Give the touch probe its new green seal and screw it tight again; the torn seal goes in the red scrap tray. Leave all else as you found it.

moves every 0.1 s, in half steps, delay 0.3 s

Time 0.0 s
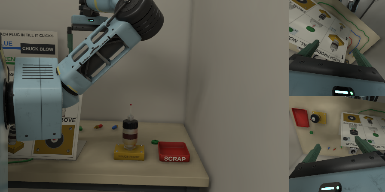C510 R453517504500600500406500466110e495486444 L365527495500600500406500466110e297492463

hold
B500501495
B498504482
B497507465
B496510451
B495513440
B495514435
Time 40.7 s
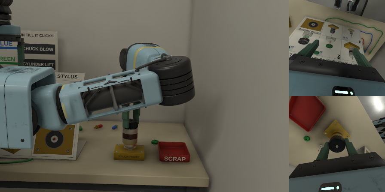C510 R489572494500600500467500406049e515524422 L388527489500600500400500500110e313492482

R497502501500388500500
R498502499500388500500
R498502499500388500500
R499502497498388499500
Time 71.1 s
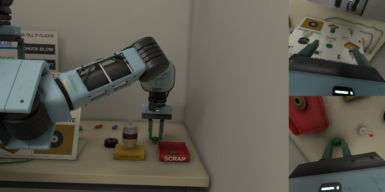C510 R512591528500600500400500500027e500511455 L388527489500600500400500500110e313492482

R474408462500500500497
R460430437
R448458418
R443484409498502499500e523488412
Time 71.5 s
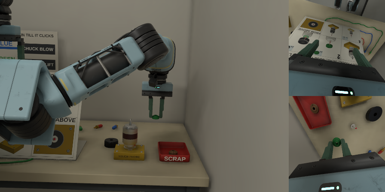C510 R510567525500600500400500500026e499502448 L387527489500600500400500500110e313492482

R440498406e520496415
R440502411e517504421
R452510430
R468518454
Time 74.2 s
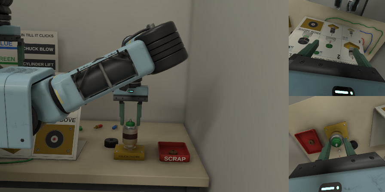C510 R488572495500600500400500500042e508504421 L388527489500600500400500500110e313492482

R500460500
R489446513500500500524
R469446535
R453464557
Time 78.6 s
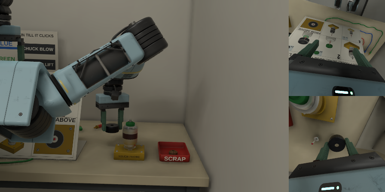C510 R472578516500600500420500440050e499501447 L388527489500600500400500500110e313492482

R517452477500392500500
R525464469500392500500
R532474461500392500500
R540486451500392500500
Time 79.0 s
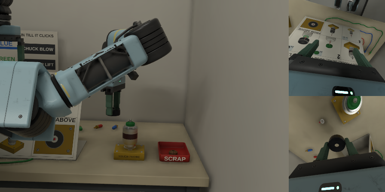C510 R473564514500600500489500401050e503504442 L387527489500600500400500500110e313492482

R545494444498392499500
R548498441498392499500
R545502444500396500500
R530512460500414500500
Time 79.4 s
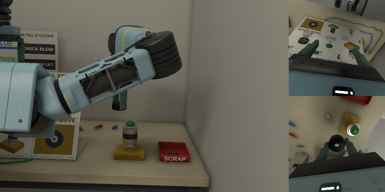C510 R481560504499600500566501425050e511514432 L387527489500600500400500500110e313492482

R517520479498438499500
R505516493498466499500
R501506498500486500500
R500500500
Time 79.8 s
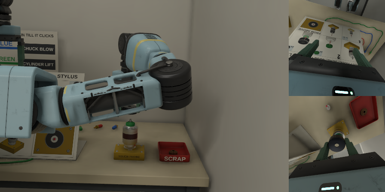C510 R488561494499600501599501485050e516528425 L388527489500600500400500500110e313492482

R500500500
hold
hold
R499504502
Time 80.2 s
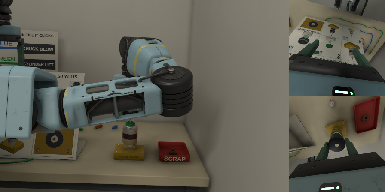C510 R489563494500600500600500496050e516529425 L388527489500600500400500500110e313492482

R497512501
R498520499501500498500
R500524500
R500526500
R500526500
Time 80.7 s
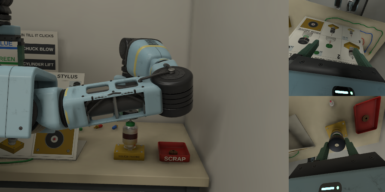C510 R488565494500600500600500496050e516530425 L388527489500600500400500500110e313492482

R500520500
R500514500500508500500
R500506500500548500500
R500506500500590500500
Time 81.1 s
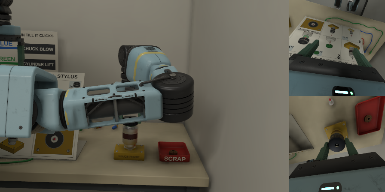C510 R488570494500600500600500496050e516533425 L388527489500600500400500500110e313492482

R500506500500612500500
R500506500500616500500
R500506500500616500500
R500506500500616500500
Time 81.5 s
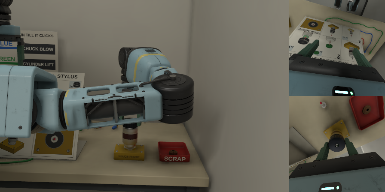C510 R488571494500600500588500453050e516533425 L387527489500600500400500500110e313492482

R500506500500616500500
R500506500500616500500
R500506500501616498500
R500506500501616498500
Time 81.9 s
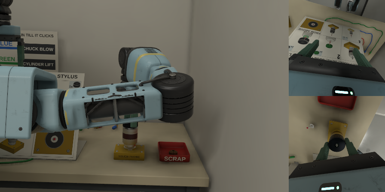C510 R488571494500600500520500402050e516532424 L387527489500600500400500500110e313492482

R500506500500616500500e502512501
R500506500500616500500
R501506498501616498500
R501506498501616498500
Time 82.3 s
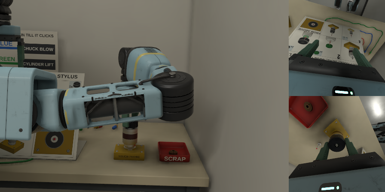C510 R488571494500600500439500421050e516532425 L387527489500600500400500500110e313492482

R501506498501616498500
R501506498501618498500
R501506498501618498500
R501506498501616498500
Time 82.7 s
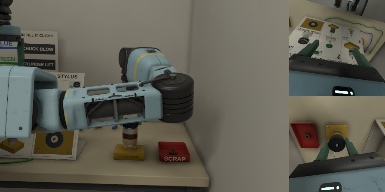C510 R488571494500600500400500496050e516532425 L387527489500600500400500500110e313492482

R501506498499616497500
R501506498498616499500
R501506498498616499500
R501506498500616500500
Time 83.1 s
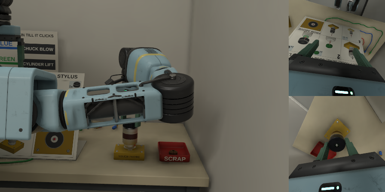C510 R488571494500600501433500574050e516532424 L387527489500600500400500500110e313492482

R500504500500616500500
R500502500500610500500
R500500500500576500500
R500500500500538500500
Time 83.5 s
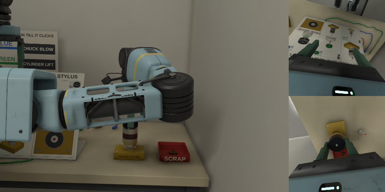C510 R488571494500600500513500599050e516532424 L387527489500600500400500500110e313492482

R500500500500522500500
R500498500500520500500
R500498500500518500500
R500498500500518500500
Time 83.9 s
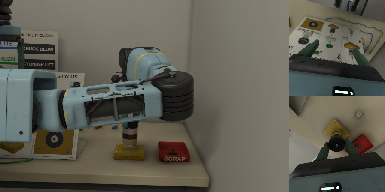C510 R488571494500600500558500582050e516531424 L388527489500600500400500500110e313492482

R500498500500518500500
R500496500500518500500e500506504
R500496500500518500500
R500496500500518500500
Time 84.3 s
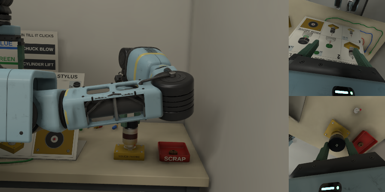C510 R488571494500600500569500572050e516531424 L388527489500600500400500500110e313492482

R497496501500518500500e497484501
R497494501500518500500e492450493
R500494500500514500500e490440486
R500494500500508500500
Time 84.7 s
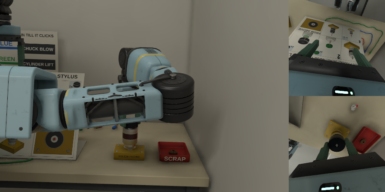C510 R488571494500600500578500562050e516531424 L388527489500600500400500500110e313492482

hold
hold
R500494500500500500510
R500494500500500500508
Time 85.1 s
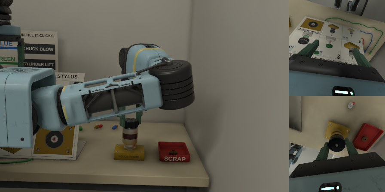C510 R488571494500600500583500556050e515524422 L388527489500600500400500500110e313492482

R500496500
hold
R500502500500474500500
R500502500500430500500
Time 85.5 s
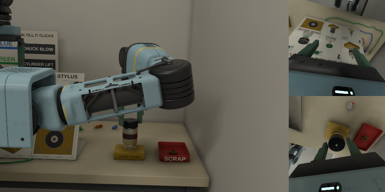C510 R488570494500600500583500556058e515524422 L387527489500600500400500500110e313492482

R500502500498398499500
R500502500498388499500
R500500500499386502500
R501502498499386502500
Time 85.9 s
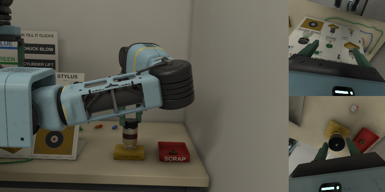C510 R488571494500600500550500587058e515525423 L388527489500600500400500500110e313492482

R500502500500388500500
R500502500500388500500
R500500500500386500500
R500500500500386500500
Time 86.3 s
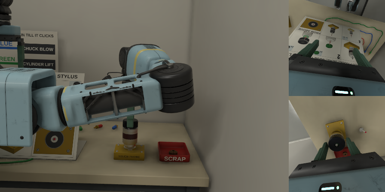C510 R488571494500600500477500597058e516527423 L388527489500600500400500500110e313492482

R500500500498388499500
R500502500498388499500
R500500500500386500500
R500500500499386502500
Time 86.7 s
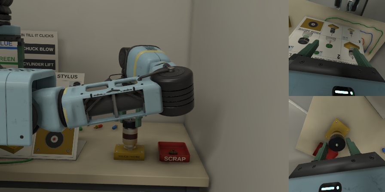C510 R488571494500600500412500547058e516528423 L388527489500600500400500500110e313492482

R500500500500388500500
R500502500500388500500
R500502500500388500500
R500500500500388500500
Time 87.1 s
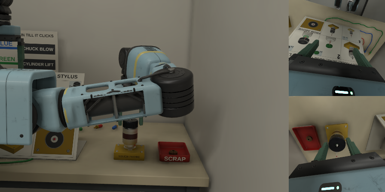C510 R488571494500600500407500464058e516529424 L388527489500600500400500500110e313492482

R500500500500386500500
R500502500498386499500
R500502500498388499500
R500500500500388500500
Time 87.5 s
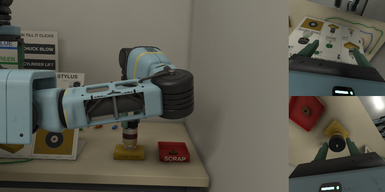C510 R488571494500600500466500406058e516530424 L388527489500600500400500500110e313492482

R500500500500412500460
R500500500500458500460
R500500500500490500460
R500500500500500500490
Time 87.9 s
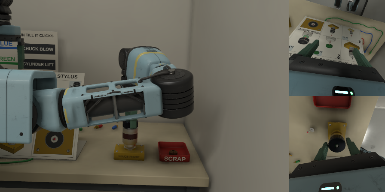C510 R488571494500600500552500414056e516530424 L388527489500600500400500500110e313492482

R500500500500526500490e500508504
R500500500500570500490
R500500500500602500500
R500500500500612500500
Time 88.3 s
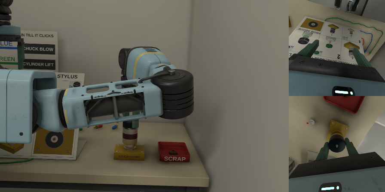C510 R488571494500600500554500416050e516531424 L388527489500600500400500500110e313492482

R500500500500614500500
R500500500500614500500
R500500500501614498500
R499500502501612498500
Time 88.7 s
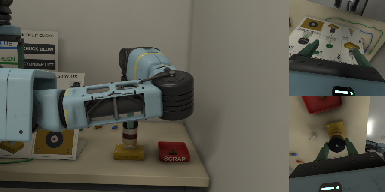C510 R488572494500600500482500402050e516531424 L388527489500600500400500500110e313492482

R499500502501612498500
R501500503501614498500
R501500503501614498500
R501500503501614498500
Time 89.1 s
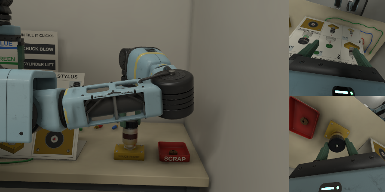C510 R488572494500600500414499449050e516530424 L388527489500600500400500500110e313492482

R501500503501612498500
R501500503501612498500
R501500503501614496500
R502500501499614497500
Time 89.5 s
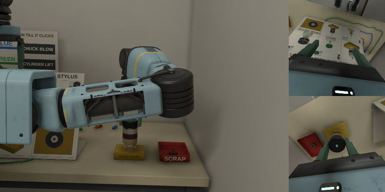C510 R488572494499600500409499542050e516529423 L387527489500600500400500500110e313492482

R502500501499614497500e498490499
R502500501499612497500
R502500501499612497500
R502500501499614497500e497486501
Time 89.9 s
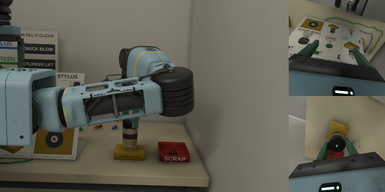C510 R488572494499600500463499593050e516528423 L387527489500600500400500500110e313492482

R502500501499614497500
R502500501498612499500
R502500501498588499500
R502500501498542499500
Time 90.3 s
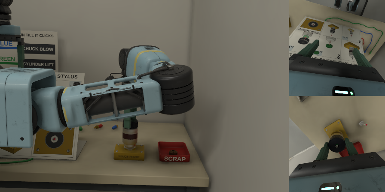C510 R488572494500600501546500589050e516527423 L388527489500600500400500500110e313492482

hold
R502500501500502500500
hold
hold
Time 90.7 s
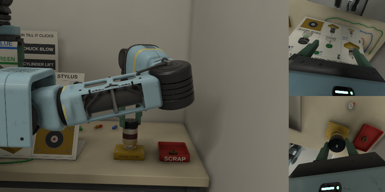C510 R488572494500600500583500556050e515525423 L387527489500600500400500500110e313492482

R502500501500498500510
R502500501500498500508
hold
hold
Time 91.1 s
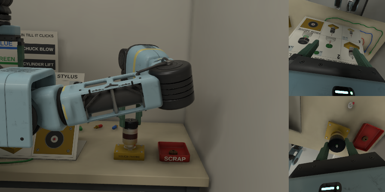C510 R488572494500600500584500555050e515525423 L387527489500600500400500500110e313492482

R498500499500474500500
R500500500500428500500
R500500500498398499500
R500500500497388501500
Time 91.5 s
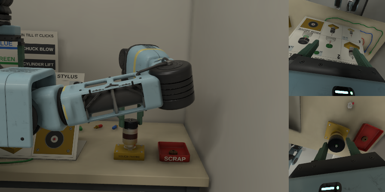C510 R488572494500600500582500557058e515525423 L388527489500600500400500500110e313492482

R500500500499386502500
R500500500499388502500
R500500500500388500500
R500500500500386500500
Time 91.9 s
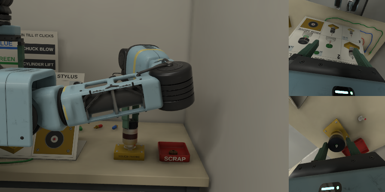C510 R488572494500600500520500598058e516526423 L387527489500600500400500500110e313492482

R500500500500386500500
R500500500500388500500
R501500498500388500500
R501500498498386499500
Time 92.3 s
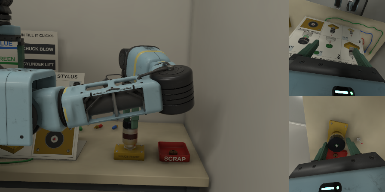C510 R488572494500600500439500579058e516528423 L387527489500600500400500500110e313492482

R500500500498386499500
R499500502500388500500
R500500500499388502500
R501500498499388502500
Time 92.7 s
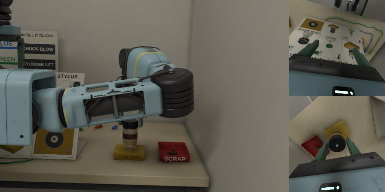C510 R489572494500600500400500506058e516529424 L388527489500600500400500500110e313492482

R500500500500386500500
R499500502500386500500
R498500499500388500500
R500500500500388500500
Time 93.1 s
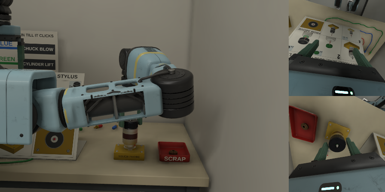C510 R489572494500600500430500429058e516530424 L388527489500600500400500500110e313492482

R500500500500386500500
R500500500500386500500
R500500500500414500460
R500500500500458500460
